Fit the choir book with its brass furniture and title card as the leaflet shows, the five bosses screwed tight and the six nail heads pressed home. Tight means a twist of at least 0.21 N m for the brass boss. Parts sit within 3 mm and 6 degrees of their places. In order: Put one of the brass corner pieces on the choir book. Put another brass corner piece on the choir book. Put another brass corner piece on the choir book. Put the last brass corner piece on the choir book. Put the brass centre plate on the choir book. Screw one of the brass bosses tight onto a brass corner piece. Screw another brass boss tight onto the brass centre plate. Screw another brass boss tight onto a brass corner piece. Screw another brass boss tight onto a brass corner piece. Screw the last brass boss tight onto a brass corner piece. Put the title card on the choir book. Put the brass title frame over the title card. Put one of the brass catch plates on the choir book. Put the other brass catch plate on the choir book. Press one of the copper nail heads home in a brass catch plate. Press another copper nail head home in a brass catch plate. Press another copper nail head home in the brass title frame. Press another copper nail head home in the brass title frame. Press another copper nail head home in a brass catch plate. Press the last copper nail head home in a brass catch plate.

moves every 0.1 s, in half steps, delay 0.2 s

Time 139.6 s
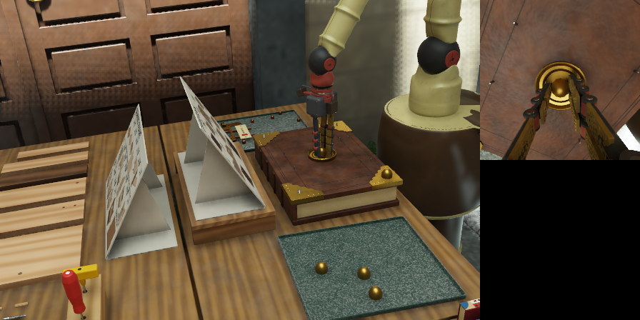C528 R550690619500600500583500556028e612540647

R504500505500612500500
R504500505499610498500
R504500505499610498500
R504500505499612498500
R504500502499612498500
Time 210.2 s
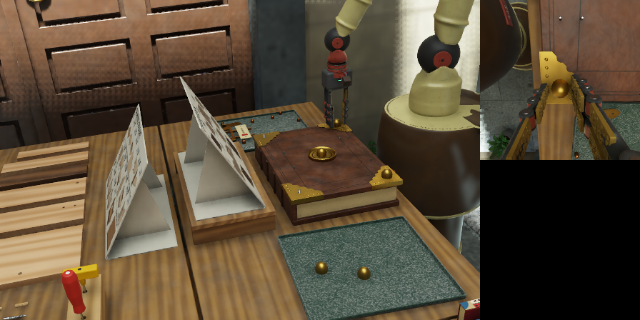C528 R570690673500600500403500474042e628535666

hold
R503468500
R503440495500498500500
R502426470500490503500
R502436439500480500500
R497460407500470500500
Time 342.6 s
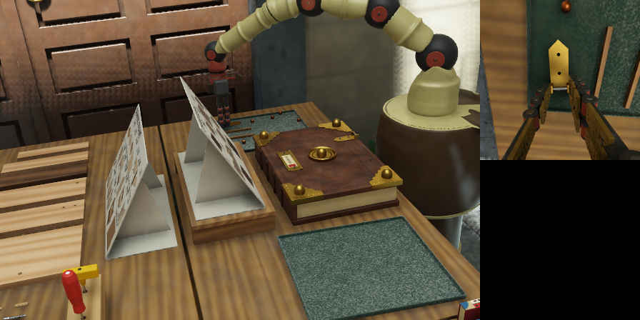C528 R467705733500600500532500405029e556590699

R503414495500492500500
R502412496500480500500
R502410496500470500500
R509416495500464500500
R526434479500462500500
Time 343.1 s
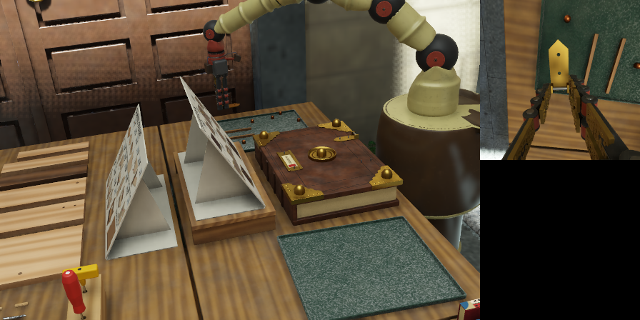C528 R467686732500600500543500410029e560580697

R544454459500460500500
R557476443499460498500
R562488437499460498500
R565498437499460498500
R564498440500460500500
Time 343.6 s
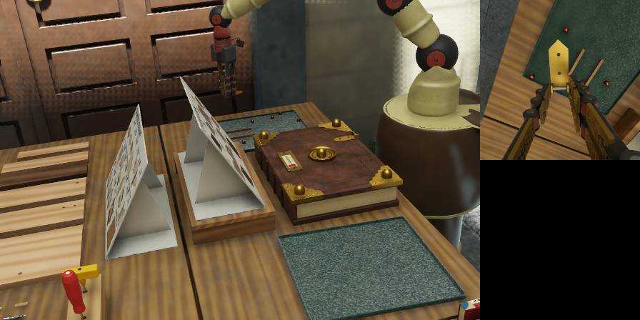C528 R477677722499600500571500430029e570566691

R564496440499462498500
R563494438500462497500
R560494438500460497500
R560498438500460500500
R560498438500460500500
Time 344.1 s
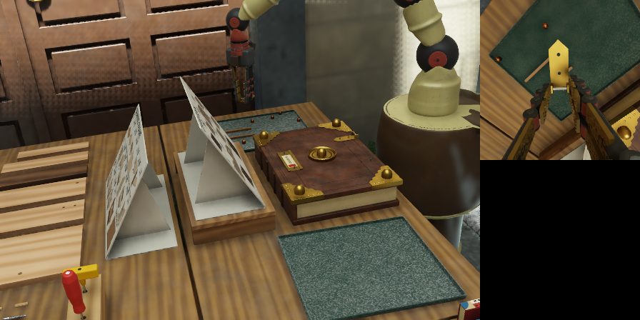C528 R493677706500600500591500458029e581555682

R560498438499460498500
R562496440499462498500
R562496440499462498500
R562494440500460500500
R563496438499460498500
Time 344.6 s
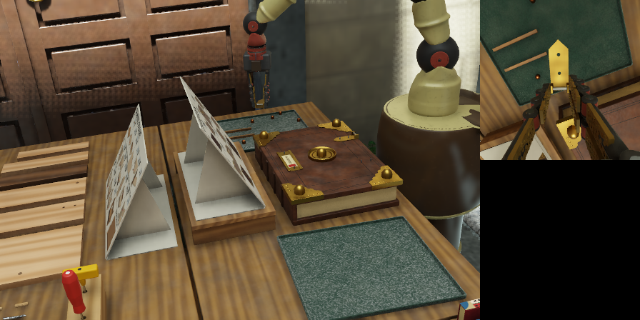C528 R507677691500600500600500492029e592547675

R563496441499460498500
R563498441499460498500
R560498441500462500500
R559496439499462498500
R562496440499460498500
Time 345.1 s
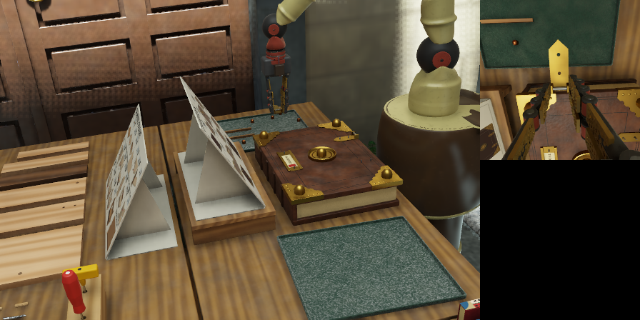C528 R524678674500600500595500530029e604541668

R563496441499460498500
R561498442500460500500
R559498442500460500500
R557500441499460498500
R560500441499462498500
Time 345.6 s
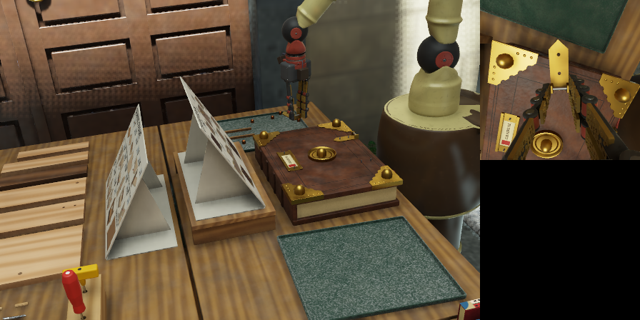C528 R539678659500600501579500562029e615537663

R561500442497462500500
R564498443497460500500
R566498441499460498500
R564498440499460498500
R563498441499460498500
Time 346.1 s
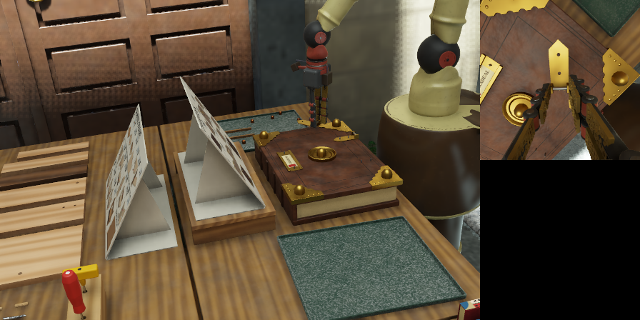C528 R555678644500600501553499585029e626535659

R561496442499460498500
R560496441499462498500
R560498441497462497500
R559498439496460498500
R559500442497460500500
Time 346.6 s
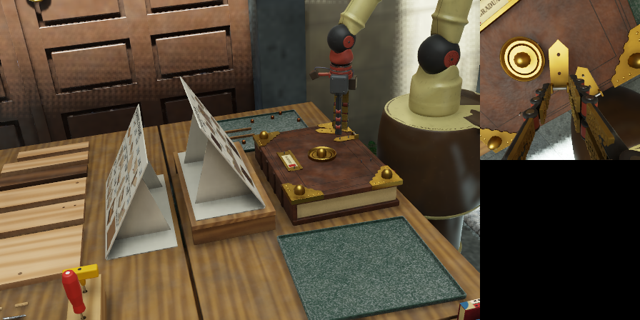C528 R570679628500600501521499598029e635533658

R557498443497460500500
R558496445499460498500
R558496445497462497500
R556500449497464497500
R549512455497476497500
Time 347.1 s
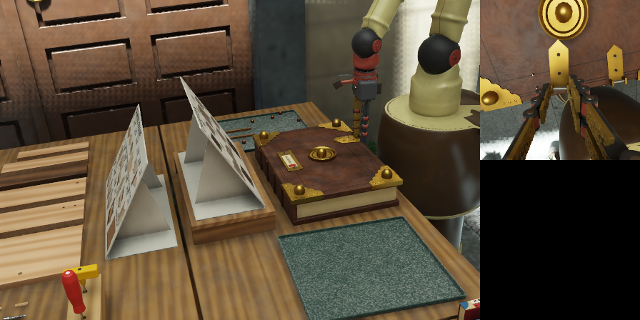C528 R585679613500600501486499599029e641533657

R537526463499488498500
R519536476
R508536491
R501524502497502500500
hold
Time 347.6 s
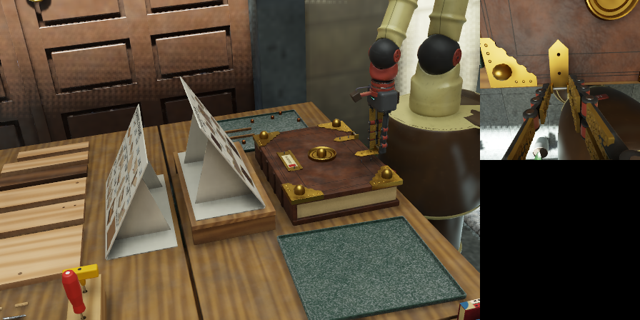C528 R591686606500600501477499597029e637535652

hold
hold
hold
hold
hold
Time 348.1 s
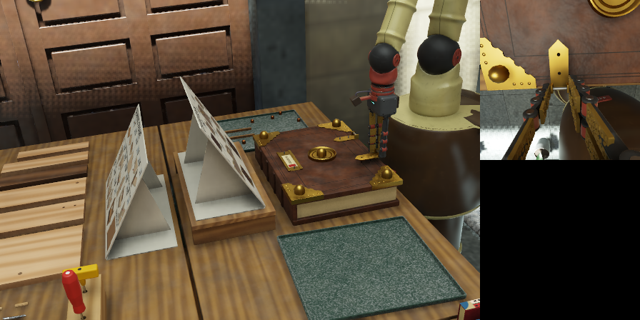C528 R591687607500600500478500598029e637535652

R498498504
hold
hold
hold
R503500503
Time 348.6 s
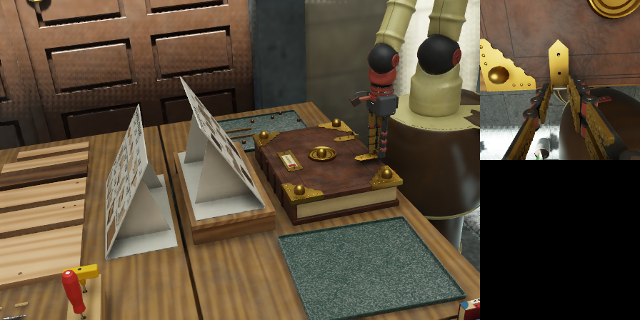C528 R591687607500600500478500598029e636535651

R504502505
R504502505
R503502503
R503500503
hold
hold
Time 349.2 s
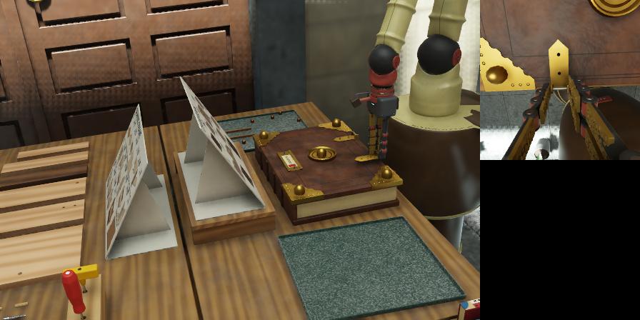C528 R591688607500600500478500598029e636535651

hold
hold
R501496504
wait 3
R501498502
R501500502
R501502502
R501502502
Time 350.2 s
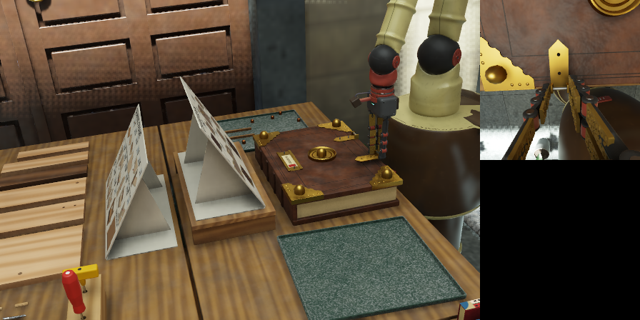C528 R591688607500600500478500598029e636535651

R501502502
R503502503
R501502504
hold
hold
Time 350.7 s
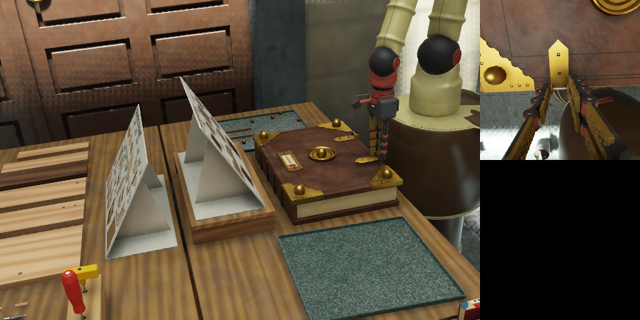C528 R591690607500600500478500598029e635536650

hold
hold
R501500502
R501502502
R501502502
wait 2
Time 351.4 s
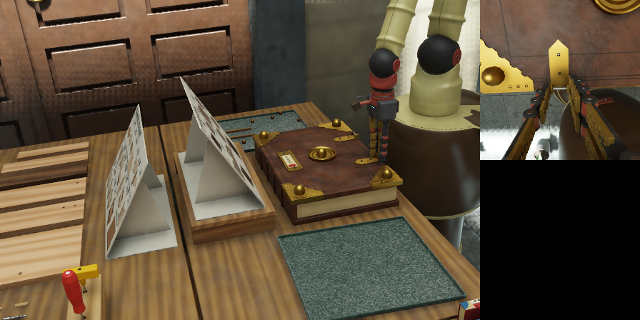C528 R591691607500600500478500598029e634536649

hold
R501498504500500500515
R501498504500500500513
hold
hold
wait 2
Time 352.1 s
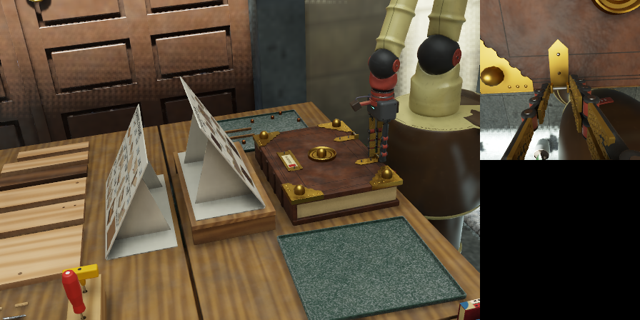C528 R592691607500600500478500598039e634536649

hold
hold
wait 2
R501472502
R498448507
R479434522498502501500
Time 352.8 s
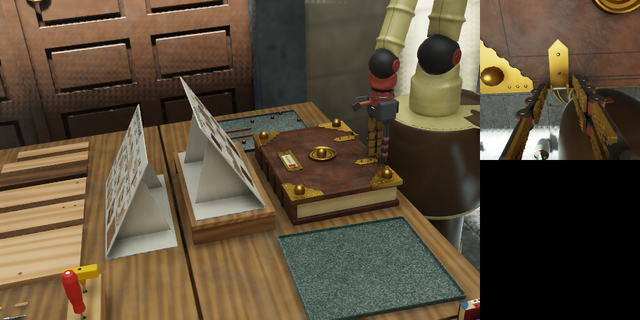C528 R592690607500600501478499598042e635536650

R456442541500508500500
R431464558500520500500
R418488567502532499500
R417502575502538499500
R418500574503540500503
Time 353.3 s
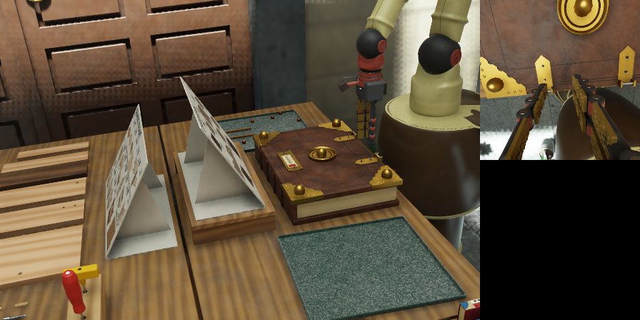C528 R580679617501600499490501600042e638533657

R421498577501540502503
R420496576503540503495
R415498577503540503500
R411500575504540502493
R411500575503540500500
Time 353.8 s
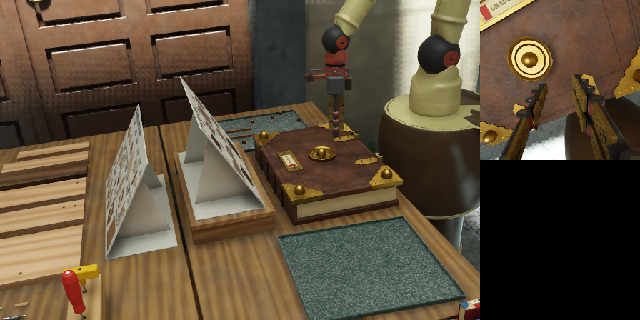C528 R556679637501600499528501596042e628534657

R413498571501540502500
R416496571501540502500
R417496570503540503494
R416498571504540502500
R417498572503540500497
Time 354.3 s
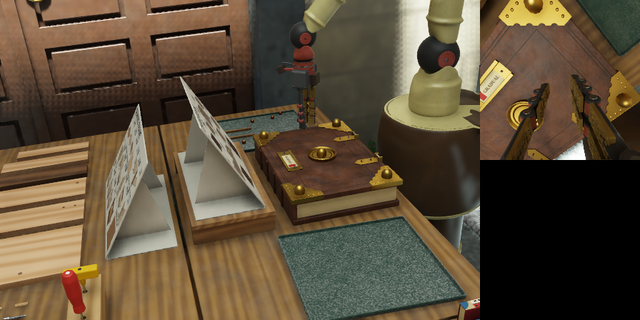C528 R536679653501600499556501583032e612538660

R418498574501540502500
R418498574501540502500
R417500575501540502500
R417504575501538502497
R419518571503538503500
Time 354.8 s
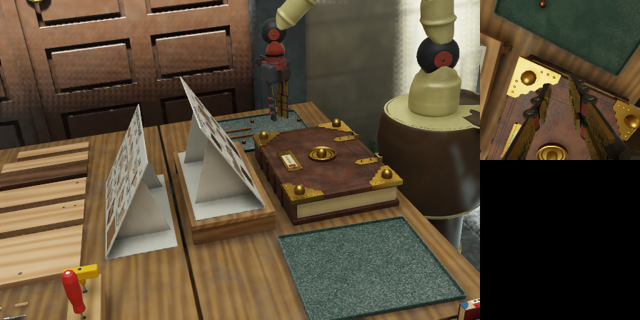C528 R515679671501600499581500558029e597544667

R421530564504540502500
R421540559503540500500
R425548553501538502500
R439558542501528502500
R456562531503514503500
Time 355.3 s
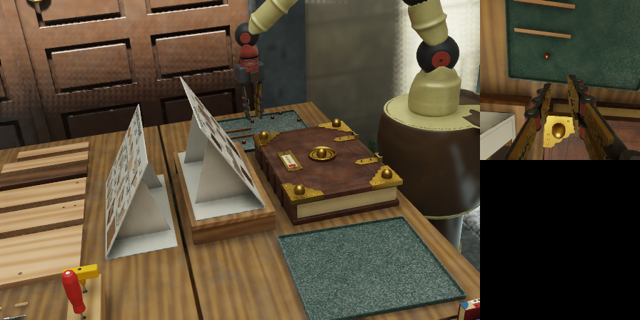C528 R494687688502600499596499528026e578557675

R477562516501506504500
R494554505501502504500
R504532499
hold
hold
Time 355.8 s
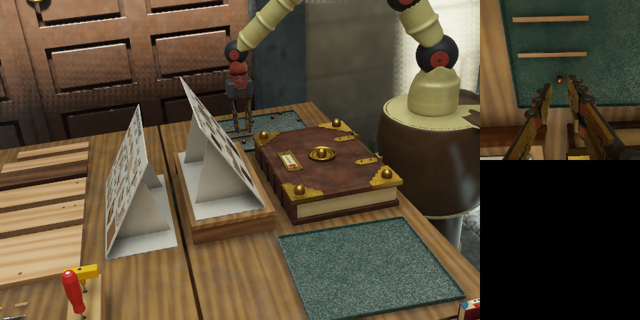C528 R488701692501600499598500522026e570566678

hold
hold
R503498497
R503498495
hold
hold
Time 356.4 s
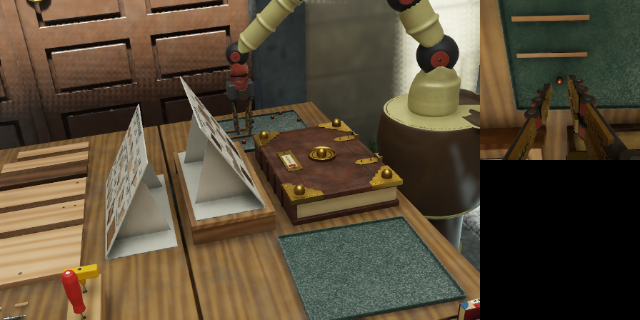C528 R488702692500600500598500522026e570566677

hold
R501512502
R498528501
R498538501
R498532501
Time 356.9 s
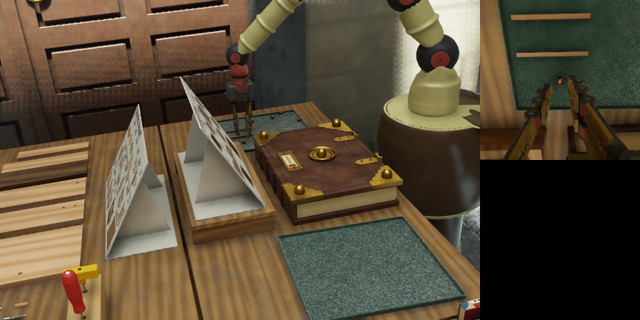C528 R488705692500600500598500522026e568568678

R503524500
R506516501
R504506499
hold
hold
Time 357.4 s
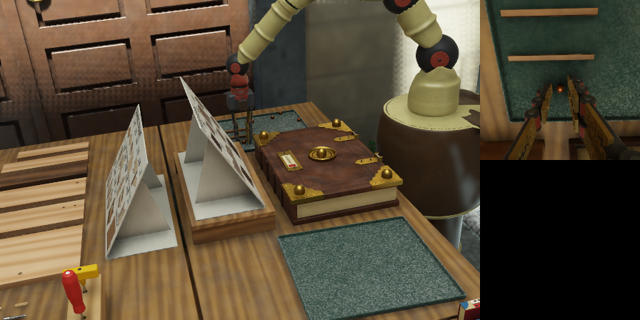C528 R488711692500600500598500522026e566572678

hold
R503496500
hold
hold
R503494500
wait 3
R502496499500500500494
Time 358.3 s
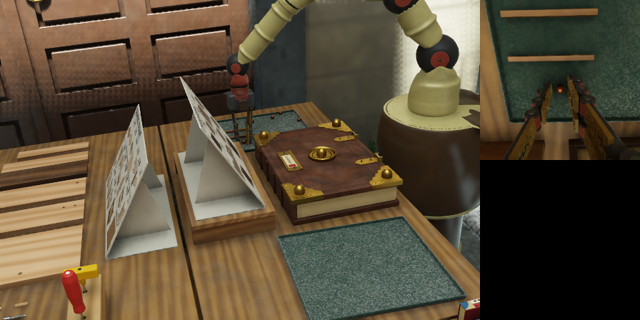C528 R488711692500600500598500522026e566572678

R502496496
hold
R503496497500500500504
hold
hold
hold
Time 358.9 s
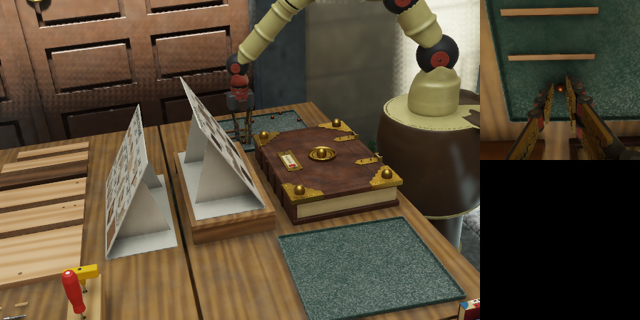C528 R487711692500600500598500522020e566572678

hold
hold
hold
R503496497500500500480
hold
hold
R503496500
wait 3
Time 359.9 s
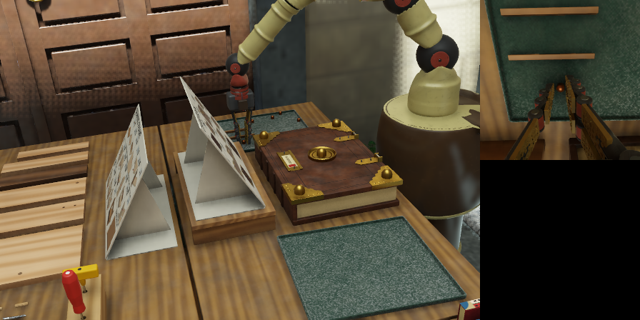C528 R488711692500600500598500522014e566572678

hold
hold
hold
R502470499
R502442499
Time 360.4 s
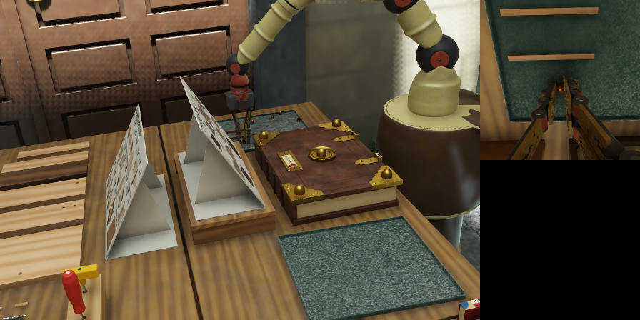C528 R488711692500600500598500522012e566572678

R500410497
R501400494
R499392496
R505394493
R528412477
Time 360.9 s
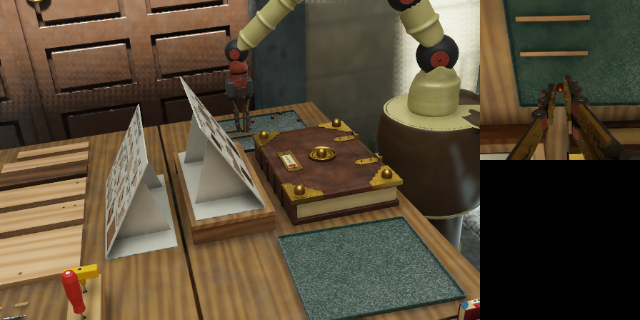C528 R487694691500600500598500522012e573562677

R552436456
R572468436
R581488429
R583500428
R578496428
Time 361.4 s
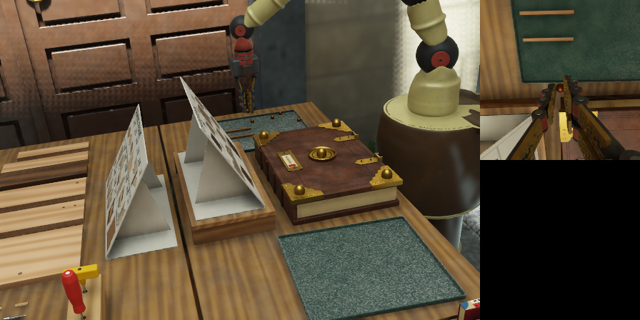C528 R497678682500600500598500522012e587550670

R577496427
R577498424
R580500424
R582502426
R580500427
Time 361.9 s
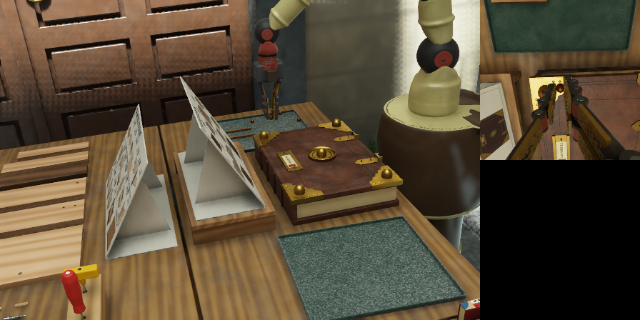C528 R519678661500600500598500522012e601542663

R580500424
R577498424
R577498427
R577498430
R577500430
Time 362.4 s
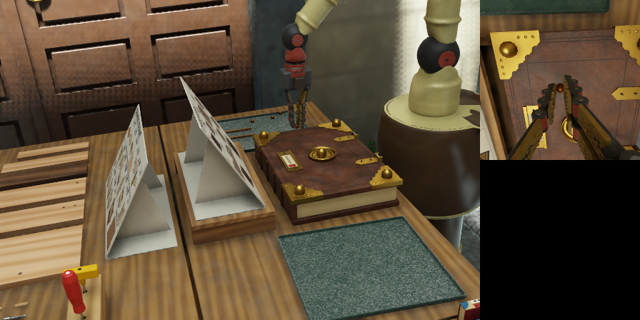C528 R537679644500600500598500522011e614538657

R576498428
R577498427
R579498426
R577500424
R576500425
